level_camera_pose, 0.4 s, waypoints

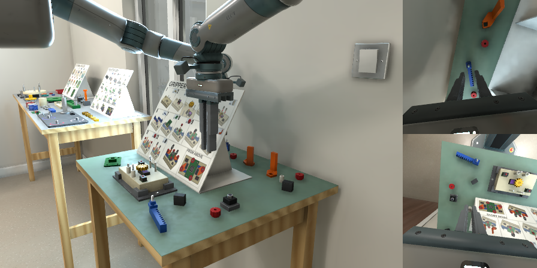R 18 228 754, 1 100 -1, -59 1 81, 11. L 74 300 1153, 0 100 -1, -54 0 -84, 30. Base. Camera 367, 0 25 97, 100 0 0
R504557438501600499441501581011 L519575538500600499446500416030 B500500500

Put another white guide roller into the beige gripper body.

R471565456500600500443500582007
